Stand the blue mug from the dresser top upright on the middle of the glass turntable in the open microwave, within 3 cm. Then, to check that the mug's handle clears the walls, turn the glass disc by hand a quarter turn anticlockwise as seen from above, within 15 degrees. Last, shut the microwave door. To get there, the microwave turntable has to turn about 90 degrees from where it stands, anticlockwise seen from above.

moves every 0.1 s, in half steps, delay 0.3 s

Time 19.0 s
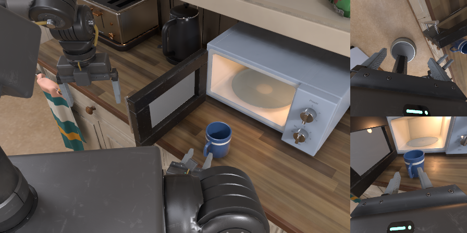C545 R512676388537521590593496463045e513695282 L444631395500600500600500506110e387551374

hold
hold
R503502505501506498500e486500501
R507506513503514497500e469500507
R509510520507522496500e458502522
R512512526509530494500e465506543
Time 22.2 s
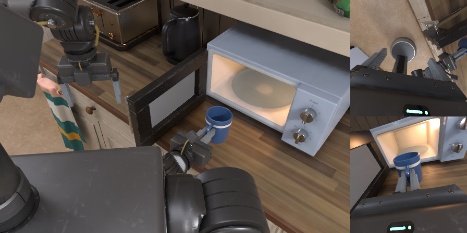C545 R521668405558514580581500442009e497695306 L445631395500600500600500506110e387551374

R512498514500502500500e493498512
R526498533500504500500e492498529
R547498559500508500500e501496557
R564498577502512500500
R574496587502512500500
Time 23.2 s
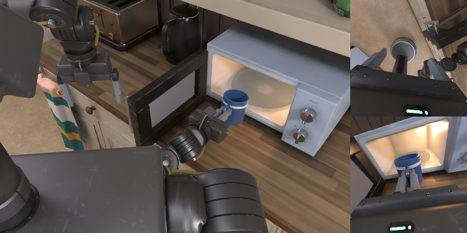C545 R537666426563514576577500436009e502694326 L445631395500600500600500506110e387551374

R577510580498502500500e561474557
R580510586
R577510580e523470552
R566510571e493472549
R545514551e476480537
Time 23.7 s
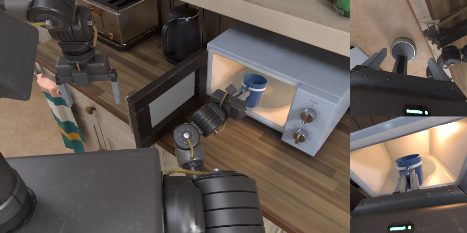C545 R555665447566513574575500433009e516688343 L444630394500600500600500506110e387551374

R526520531e476488522
R514522515e480494511
R508518508e485496508
hold
R500504502
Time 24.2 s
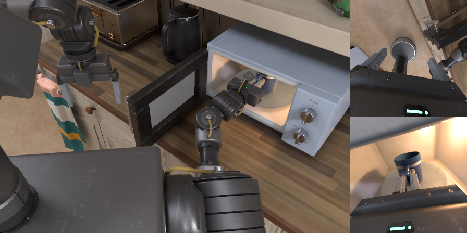C545 R570669463566513574575500433010e515682353 L444631395500600500600500506110e387551374

hold
hold
hold
R500500500500500500500
hold
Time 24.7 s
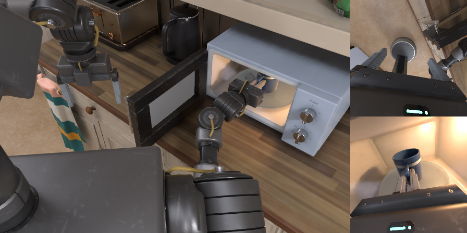C545 R571670463566513574575500433009e514682354 L445631395500600500600500506110e387551374

hold
hold
R500500500500500500523
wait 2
R500500500
R495500495
R484500483499500502500e471506490
R468502471496498501500e454510480
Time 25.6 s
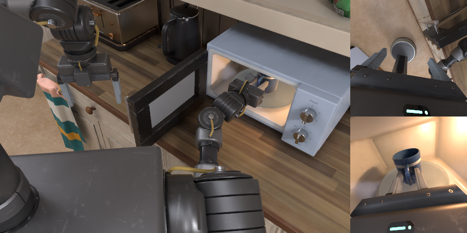C545 R571670463566513574575500433032e514682354 L445631395500600500600500506110e387551374

R455504466494494499500
R449508477489490498500
R456512506481484496500
R467518533474478496473
R472522548470474497500
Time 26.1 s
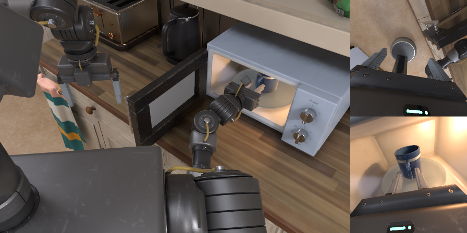C545 R565671459564516575576499435032e508684350 L445631395500600500600500506110e387551374

R475528549473476498500
R478530544479482499500
R484532537487488499500
R490524527494492499500
R497518515e510498506
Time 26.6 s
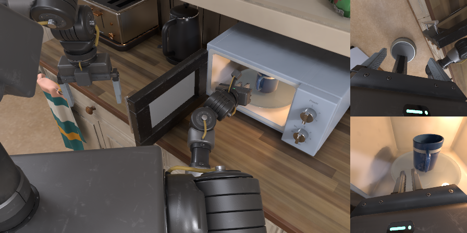C545 R556676467550532581587483453002e509681354 L445631395500600500600500506110e387551374

R499508506e509500502
hold
hold
hold
hold
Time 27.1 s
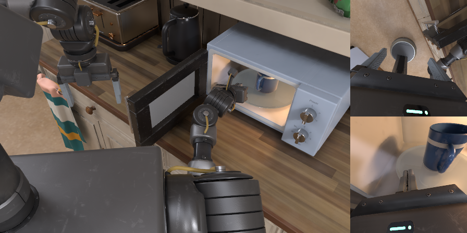C545 R554681472546535581589481458001e510680356 L445631395500600500600500506110e387551374

R500500500
R500502500
R500506500501502498500
hold
R500506498
R501506487498502500500
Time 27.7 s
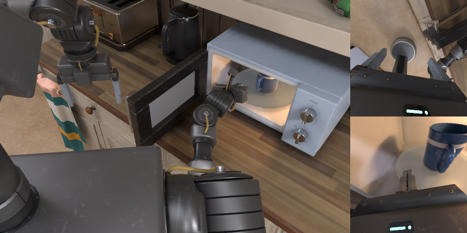C545 R554681472546535581589481458001e511680356 L445631395500600500600500506110e387551374

R502508475498504500500
R507508461498508500500
R509508453498512500500
R517508449498514500500
R522508447498514500500
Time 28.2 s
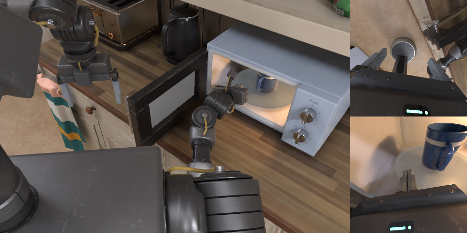C545 R554681470548533581587480456001e510681354 L445631395500600500600500506110e387551374

R531508447498514500500
R539508448498516500500
R546508452498516500500
R551508457498516500500
R553510465498516500500
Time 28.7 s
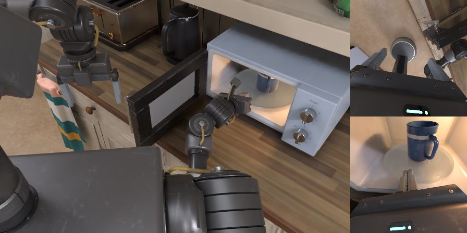C545 R559681457557533575582480447001e507685348 L444631395500600500600500506110e387551374

R555510470498516500500
R556510478497516503500
R554510485497514503500
R547510491496512501500
R540510497498510500500
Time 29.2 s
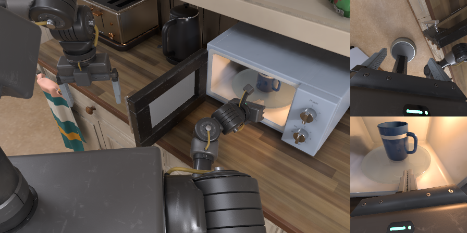C545 R572681447567533567574480435001e509686346 L444631395500600500600500506110e387551374

R526510498
hold
R504510499
hold
hold
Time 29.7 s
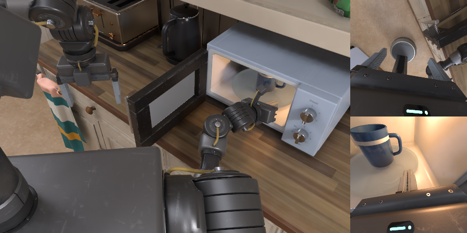C545 R581681445572533561568480430001e512685349 L444631395500600500600500506110e387551374

R499502496 L507502511499498494460
R491492490 L513504521495494489460e490504502
R474476477 L523508536491490480460e484506504
R450462465 L530510546489486472460e480514509
R431462453 L533510552488484468460e474532519
R419468445 L534510556490482465460e471544525
